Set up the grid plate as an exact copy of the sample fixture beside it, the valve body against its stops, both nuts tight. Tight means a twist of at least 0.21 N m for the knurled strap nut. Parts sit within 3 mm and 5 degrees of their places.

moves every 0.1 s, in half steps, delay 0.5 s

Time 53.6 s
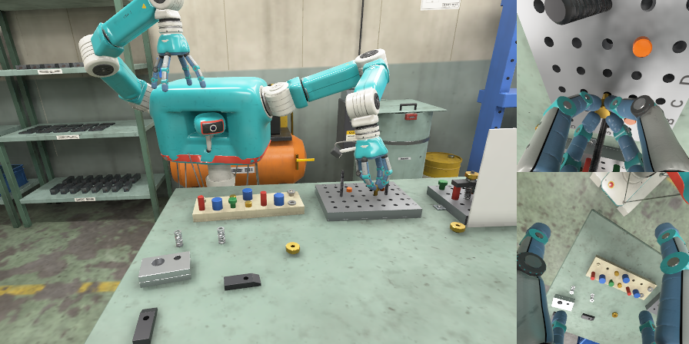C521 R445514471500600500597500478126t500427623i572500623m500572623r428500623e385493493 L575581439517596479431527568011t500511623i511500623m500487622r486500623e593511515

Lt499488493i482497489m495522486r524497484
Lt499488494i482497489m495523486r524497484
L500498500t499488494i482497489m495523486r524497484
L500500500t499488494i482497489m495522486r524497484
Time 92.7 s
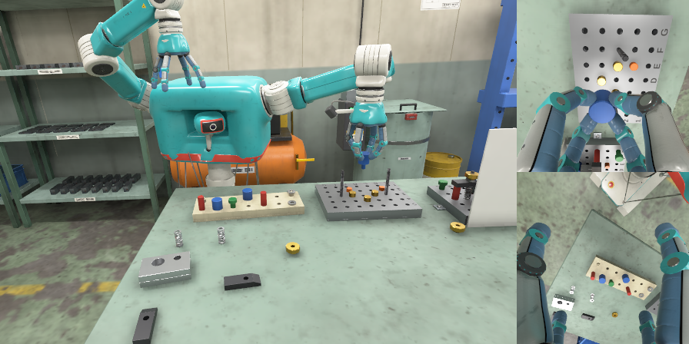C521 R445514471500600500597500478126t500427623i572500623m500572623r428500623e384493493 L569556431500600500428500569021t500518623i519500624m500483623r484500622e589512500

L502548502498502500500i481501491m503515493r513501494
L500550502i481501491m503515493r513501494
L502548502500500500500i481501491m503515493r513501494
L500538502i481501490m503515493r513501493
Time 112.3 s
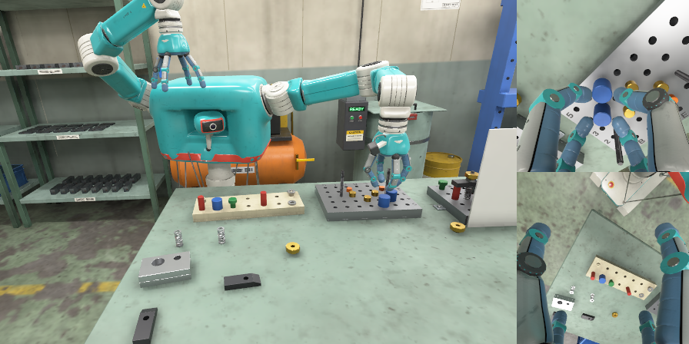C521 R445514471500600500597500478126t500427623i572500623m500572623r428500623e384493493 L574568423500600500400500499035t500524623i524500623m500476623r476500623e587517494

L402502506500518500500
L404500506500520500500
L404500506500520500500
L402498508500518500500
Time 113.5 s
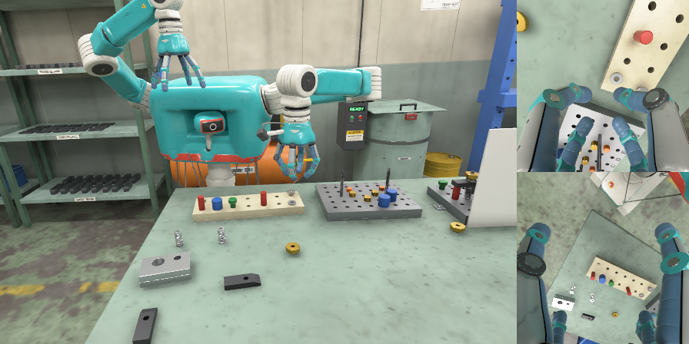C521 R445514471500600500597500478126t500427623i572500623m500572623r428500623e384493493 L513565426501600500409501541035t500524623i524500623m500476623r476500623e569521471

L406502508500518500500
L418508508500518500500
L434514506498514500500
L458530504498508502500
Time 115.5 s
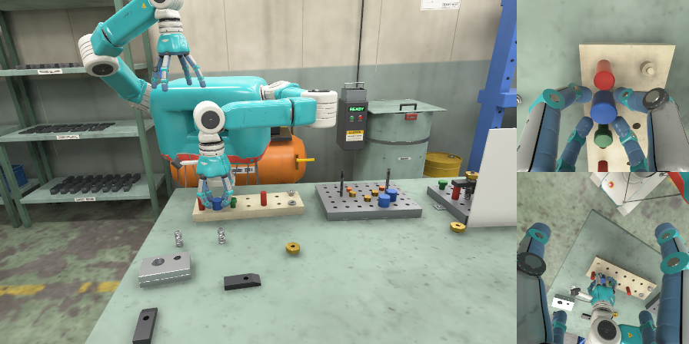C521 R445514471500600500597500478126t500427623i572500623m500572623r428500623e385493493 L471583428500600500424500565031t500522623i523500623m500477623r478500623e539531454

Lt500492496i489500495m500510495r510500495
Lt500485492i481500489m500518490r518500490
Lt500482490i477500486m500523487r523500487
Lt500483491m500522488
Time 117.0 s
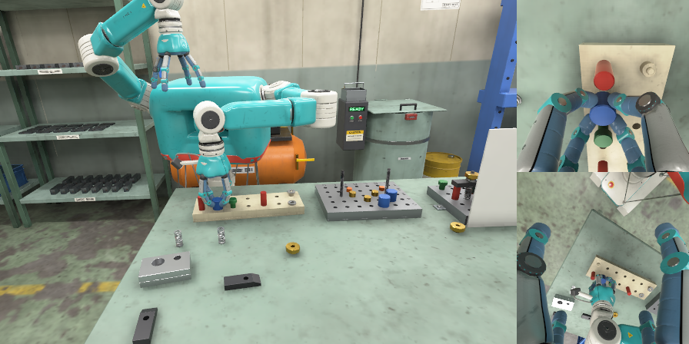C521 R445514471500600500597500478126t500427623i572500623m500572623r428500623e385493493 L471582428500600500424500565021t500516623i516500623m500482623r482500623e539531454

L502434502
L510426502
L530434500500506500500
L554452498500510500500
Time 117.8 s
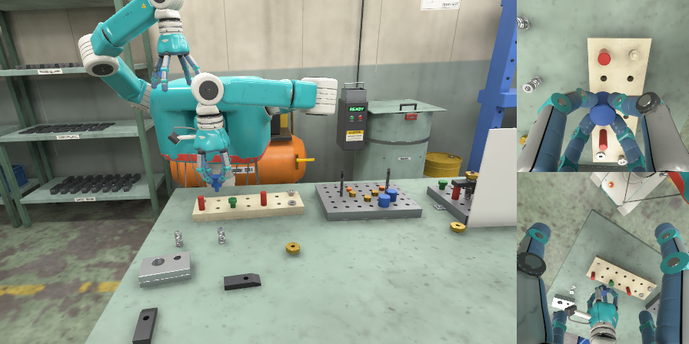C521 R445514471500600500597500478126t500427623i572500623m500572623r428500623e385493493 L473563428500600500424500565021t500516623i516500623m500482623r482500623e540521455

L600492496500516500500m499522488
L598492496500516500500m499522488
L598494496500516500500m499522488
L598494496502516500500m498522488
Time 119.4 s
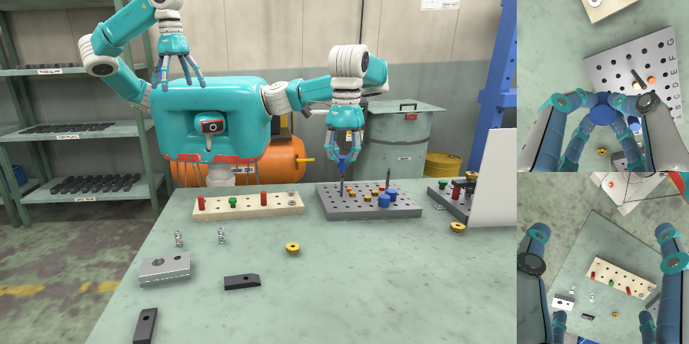C521 R445514471500600500597500478126t500427623i572500623m500572623r428500623e384493493 L555556424500600500461500592021t500516623i516500623m500482623r482500623e584517488

L500548502i480499488m498522487r522499487
L498544502i480499488m498522487r522499487
L500538502i480499488m498522487r522499487
L500526502i480499489m497522488r522499487
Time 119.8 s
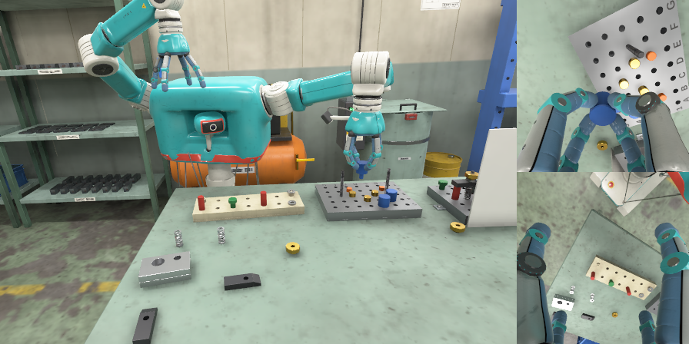C521 R445514471500600500597500478126t500427623i572500623m500572623r428500623e384493493 L560562424501600500463500593021t500516623i516500623m500482623r482500622e586518491

L500512502i480499489m497522488r522499487
Li480499489m497522488r522499487
Li480499489m497522488r522499487
Li480499489m497522488r522499487
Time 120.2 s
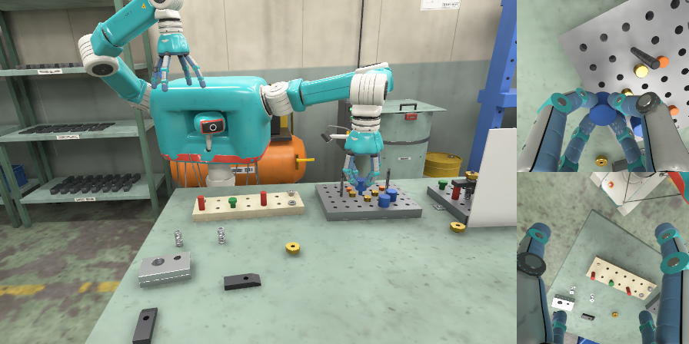C521 R445514471500600500597500478126t500427623i572500623m500572623r428500623e385493493 L560573424501600500463500593021t500516623i516500622m500482622r482500622e586520491

Li480499489m497522488r522499487
L500500500t499485492i480499489m497522488r522499487
L498504498t499485492i480499489m497522488r522499487
L500506500t499485492i480499489m497522488r522499487
L502506500t499485492i480499489m497522487r522499487
Lt499485492i480499489m497522487r522499487
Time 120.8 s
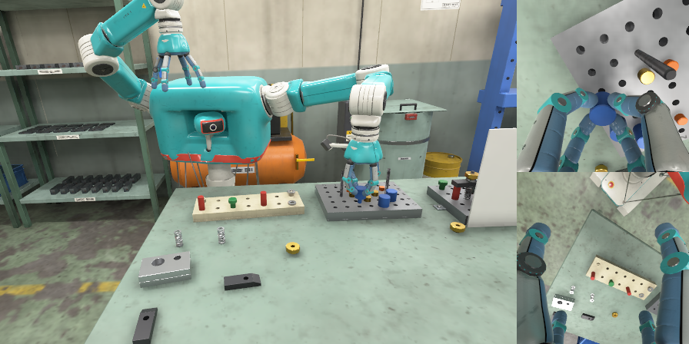C521 R445514471500600500597500478126t500427623i572500623m500572623r428500623e385493493 L560576424501600500463500593021t500516623i516500623m500482622r482500622e586520491

L500498502t499485492i480499489m497522488r522499487
Lt499485492i480499489m497522488r523499487
Lt499485492i480499489m497522487r523499487
Lt499485492i480499489m497522487r523499487
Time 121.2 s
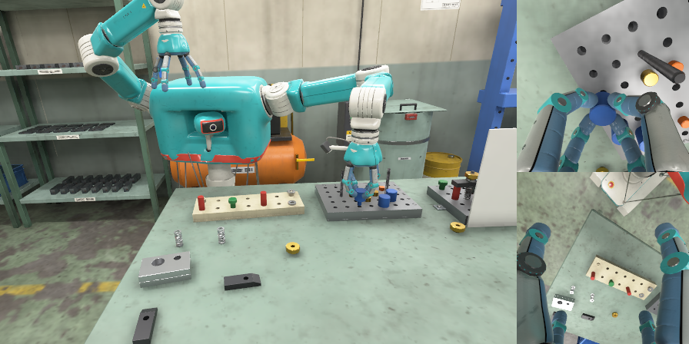C521 R445514471500600500597500478126t500427623i572500623m500572623r428500623e385493493 L560578423501600500463500593021t500516623i516500623m500482622r482500622e586521491

L500498502t499485492i480499489m497522488r523499487
Lt499485492i480499489m497522488r523499487
L500500502t499485492i480499489m497522487r523499487
L500502502t499485492i480499489m497522487r523499487
Lt499485492i480499489m497522487r523499487
Lt499485492i480499489m497522488r523499487
Lt499485492i480499489m497522487r523499487
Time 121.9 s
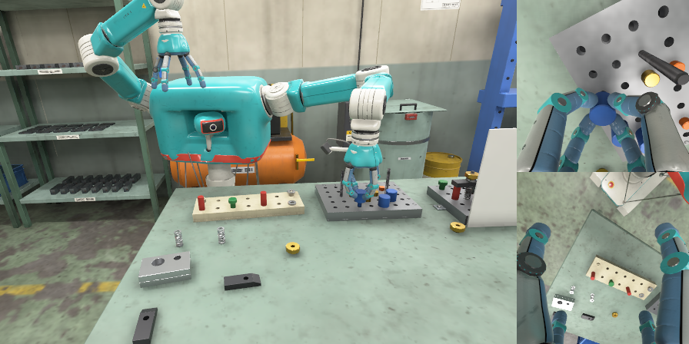C521 R445514471500600500597500478126t500427623i572500623m500572623r428500623e385493493 L560579423501600500463500593021t500516623i516500623m500482622r482500622e586521491

Lt499485492i481499489m497522487r523499487
Lt499485492i481499489m497522487r523499487
L500502500t499485492i481499489m496522487r523499486
L500510500t499485492i481499489m496522487r523499486
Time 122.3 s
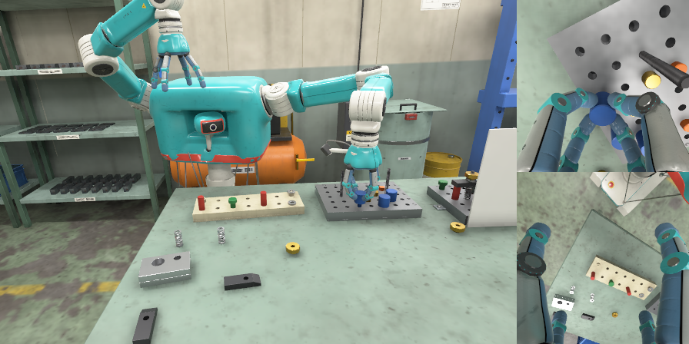C521 R445514471500600500597500478126t500427623i572500623m500572623r428500623e385493493 L560579423501600500463500593021t500516623i516500623m500482622r482500622e586521491

L500514502t499485492i481499489m496522487r522499487
L500510502t499485492i481499489m496522487r522499487
L500504502t499485492i481499489m496522487r522499487
Lt499485492i481499489m496522487r522499487
L500498500t499485492i481499490m496522488r522499487
Lt499485492i481498490m496522488r522499487
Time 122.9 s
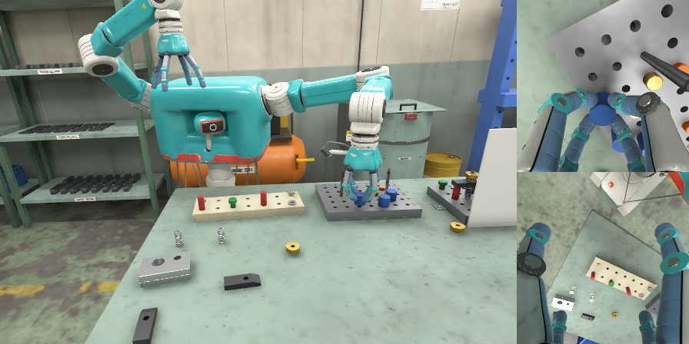C521 R445514471500600500597500478126t500427623i572500623m500572623r428500623e385493493 L560581423501600500463500593021t500516623i516500623m500482622r482500622e586522490

Lt499489495i485499493m498517492r517499491
Lt500496499i495500498m499506498r506500498
Lt500501500i501500500m500499500r499500500
Lt500502500i502500500m500498500r498500500
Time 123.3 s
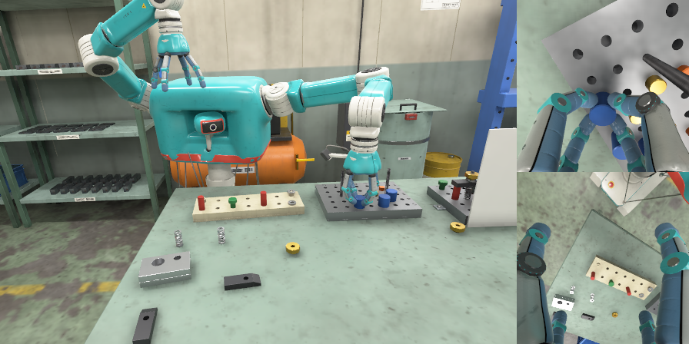C521 R445514471500600500597500478126t500427623i572500623m500572623r428500623e385493493 L560583423501600500463500593021t500516623i516500623m500482622r482500622e586522490

Lt500503500i503500500m500497500r497500500
Lt500504500i504500500m500496500r497500500
Lr497500500
Lt500503500i503500500m500499500r499500500
Li502500500
Li502500500m500499500
Lm500499500r499500500
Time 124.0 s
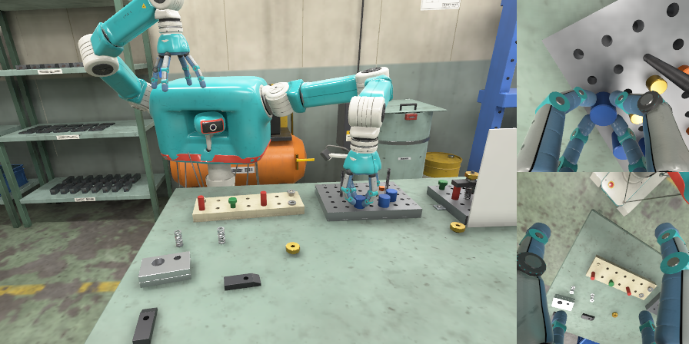C521 R445514471500600500597500478126t500427623i572500623m500572623r428500623e385493493 L560583423501600500463500593027t500520624i519500623m500479623r479500623e586522490

hold
hold
hold
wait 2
L500484502
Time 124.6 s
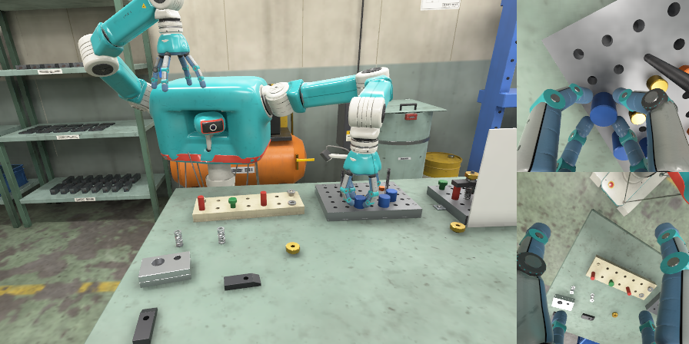C521 R445514471500600500597500478126t500427623i572500623m500572623r428500623e385493493 L560583423501600500463500593033t500523624i524500623m500476623r476500623e586522490

L500470504
L502452504
L500436502
L498426502
L492424504500498500500
L472444506500486500500
L458474508500476500500
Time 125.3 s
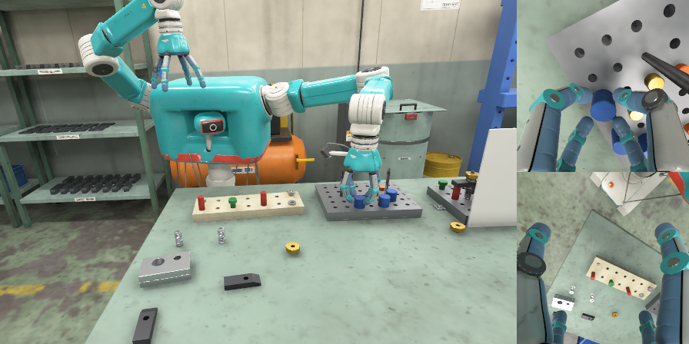C521 R445514471500600500597500478126t500427623i572500623m500572623r428500623e385493493 L560578423501600500463500593033t500523624i524500623m500476623r476500623e586521491

L468490504500482500500
hold
hold
hold
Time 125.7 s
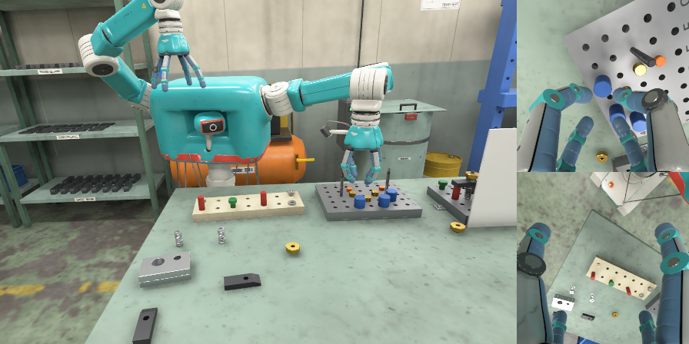C521 R445514471500600500597500478126t500427623i572500623m500572623r428500623e385493493 L559564424501600500462501592033t500523624i524500623m500476623r476500623e585518490

L500496502
hold
L486496504500492500500t500496500i496500500m500504500r504500500
L462498506500478500500
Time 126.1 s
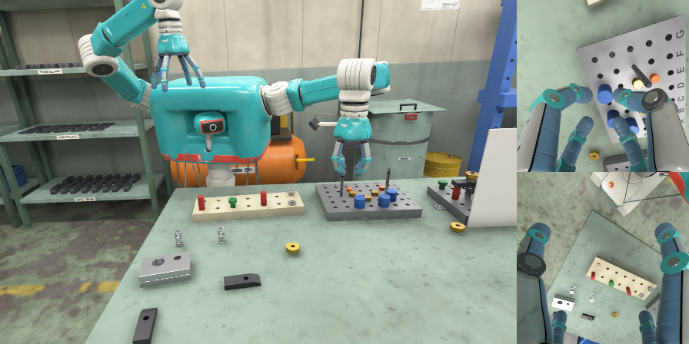C521 R445514471500600500597500478126t500427623i572500623m500572623r428500623e385493493 L553563424501600500452500588033t500523624i524500623m500476623r476500623e584518489

L446498508500470500500t500498500i499500500m500501500r501500500
L440498508500468500500t500494498i493500498m500507498r507500498
L438498508500466500500t500499500i498500500m500502500r502500500
L440498510498466500500i499500500
L438498512498466500500
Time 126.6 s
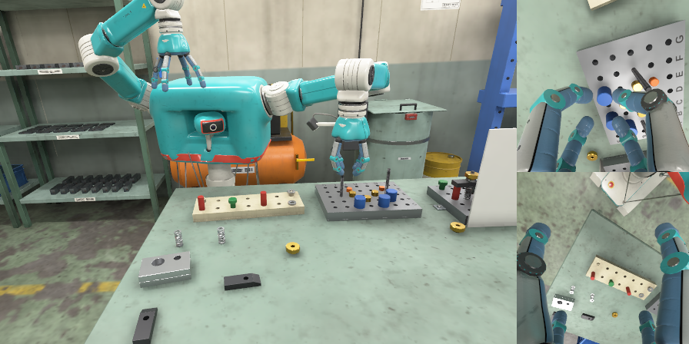C521 R445514471500600500597500478126t500427623i572500623m500572623r428500623e385493493 L550563425501600500446500584028t500520624i521500623m500478623r478500623e584518488

L436498512500466502500e478498474
L436498510500468502500
L438500510500468500500
L438500510500466500500
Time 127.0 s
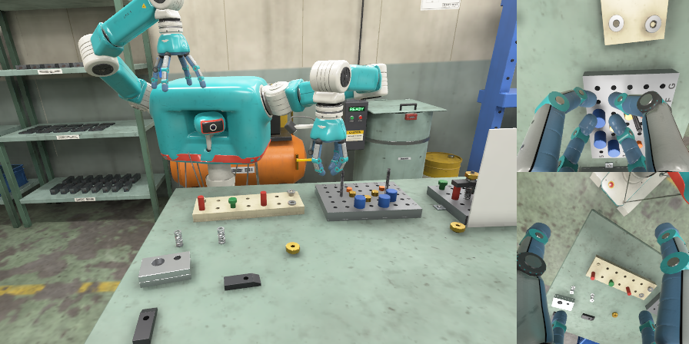C521 R445514471500600500597500478126t500427623i572500623m500572623r428500623e385493493 L536563426501600500427501568023t500518623i518500623m500481623r481500623e580519483

L438498508500466500500
L438498510500466500500
L438498510500466500500
L444500510500468502500
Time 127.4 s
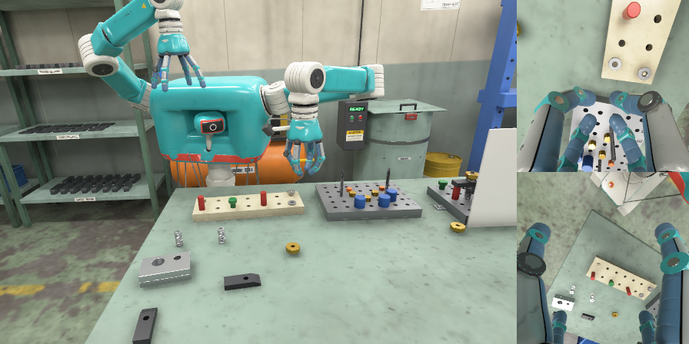C521 R445514471500600500597500478126t500427623i572500623m500572623r428500623e384493493 L521564428501600500411501545024t500519623i519500623m500481623r481500623e575519477

L450506510500472502500
L464520508500480500500
L482536504500490500500
L494542502
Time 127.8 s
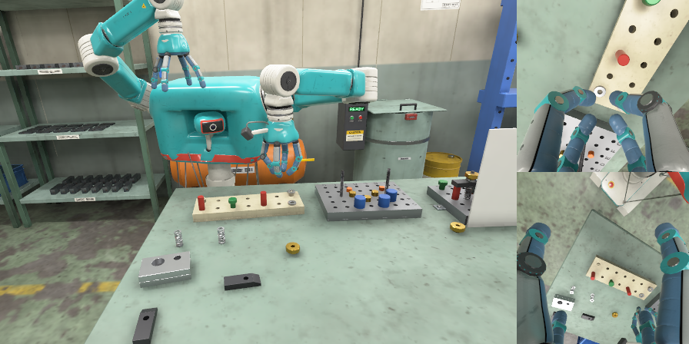C521 R445514471500600500597500478126t500427623i572500623m500572623r428500623e384493493 L507564430501600500402501521024t500519623i519500623m500481623r481500623e568520470

L498538502
L498530502
L500524504
L500518502
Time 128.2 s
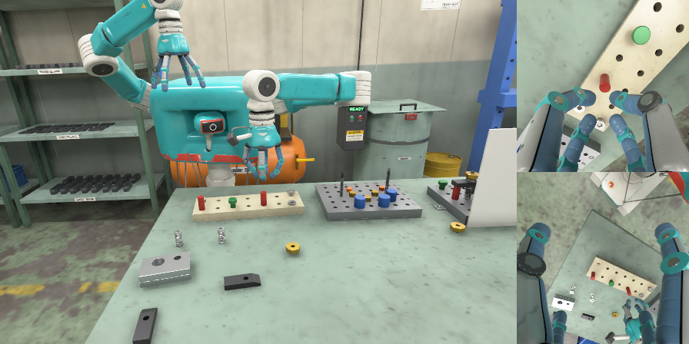C521 R445514471500600500597500478126t500427623i572500623m500572623r428500623e384493493 L501569431501600500400501509024t500519623i519500623m500481623r481500623e564523466

L500516502
L500512502
hold
hold
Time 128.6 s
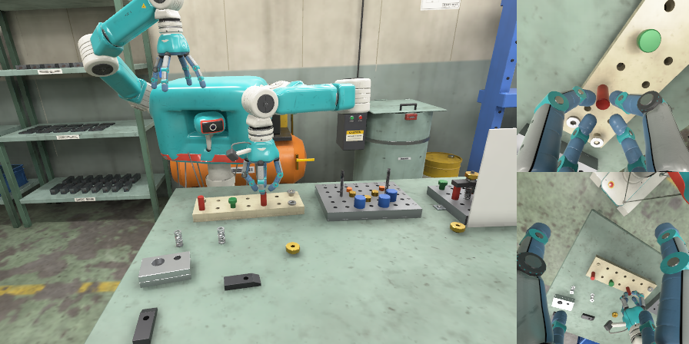C521 R445514471500600500597500478126t500427623i572500623m500572623r428500623e384493493 L501577431500600500400500509024t500519623i519500623m500481623r481500623e564526466

hold
Lt500494499i496500500m500504500r504500500
hold
Lt500495500i496500500m500505500r505500500
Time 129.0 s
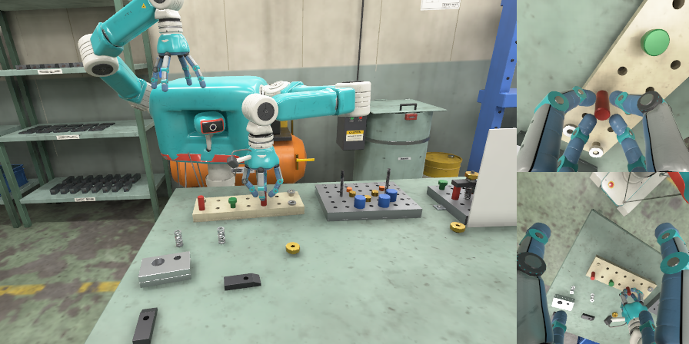C521 R445514471500600500597500478126t500427623i572500623m500572623r428500623e384493493 L501580431500600500400500509024t500519623i519500623m500481623r481500623e564528466

Lt500496500i495500500m500505500r505500500
Lt500496500i495500500m500505500r505500500
Lt500501500i495500500m500501500r505500500
Lt500499499i499500499m500502499r502500499
Lt500493496i491500495m500511494r510500495
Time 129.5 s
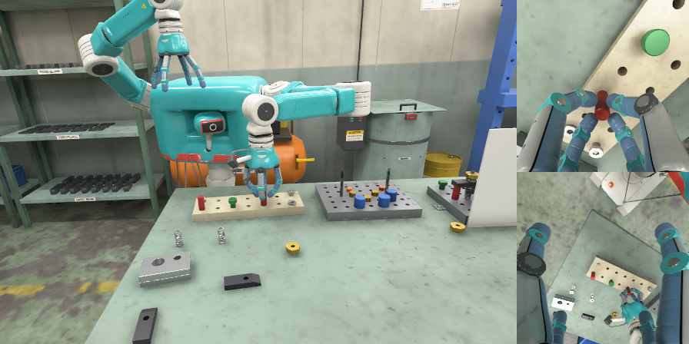C521 R445514471500600500597500478126t500427623i572500623m500572623r428500623e384493493 L501580431500600500400500509014t500513623i515500623m500485623r485500623e564528466

Lt500486493i483500489m500519489r517500489
Lt500484491i478500486m500523486r522500486
hold
hold
L500484502
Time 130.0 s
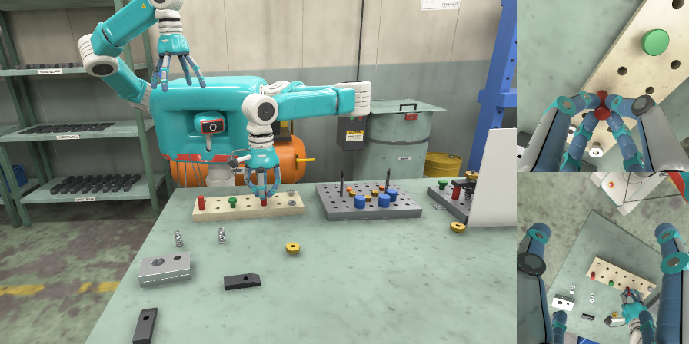C521 R445514471500600500597500478126t500427623i572500623m500572623r428500623e384493493 L501580431500600500400500509012t500512623i513500623m500486623r487500623e564528466

L500474500
L502468500
L502466502e500482502
L502458502e498476502
L502448502
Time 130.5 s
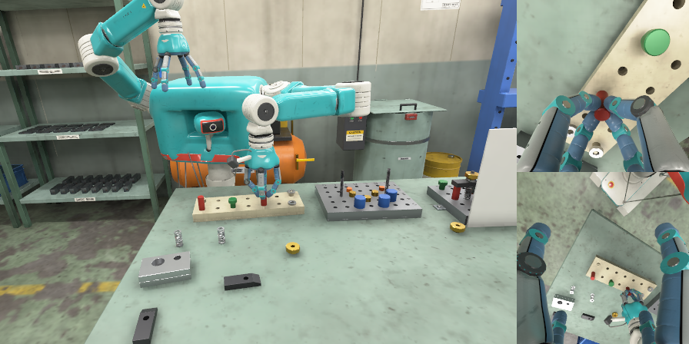C521 R445514471500600500597500478126t500427623i572500623m500572623r428500623e384493493 L501579431500600500400500509010t500511623i512500622m500487623r488500623e564527466

L504436502
L510426502500498500500
L532436506500492500500
L556452506500484500500
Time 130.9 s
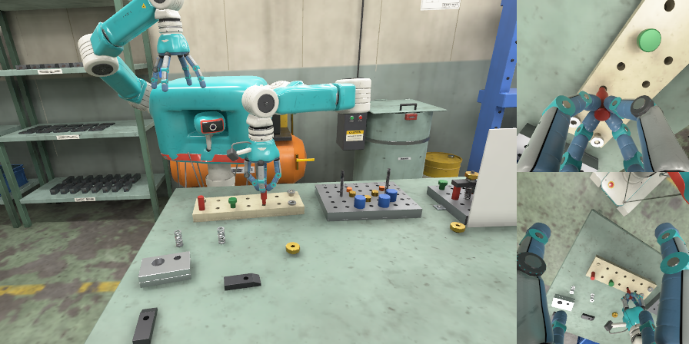C521 R445514471500600500597500478126t500427623i572500623m500572623r428500623e384493493 L501574431500600500400500509010t500511623i512500622m500487623r488500623e564524466

L576472506500476500500
L590488506500472500500
L596494508500472500500
L598494510500474500500
